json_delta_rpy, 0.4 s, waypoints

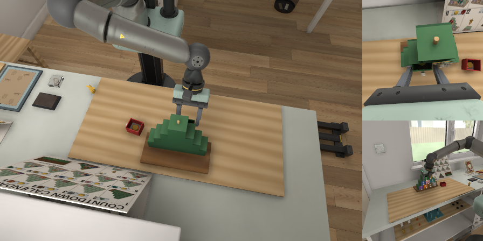R 509 338 143, 46 1 -89, 2 -100 0, 55. Base. Camera 855 366 819, -45 -7 -89, -18 98 2

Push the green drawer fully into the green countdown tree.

{"arm": {"position": {"x": -20.0, "y": 0.2, "z": -10.2}, "rotation": {"roll": 0.1, "pitch": -0.5, "yaw": 0.0}}, "base": {"forward": 0.0, "left": 0.2, "turn_left": 0.0}}
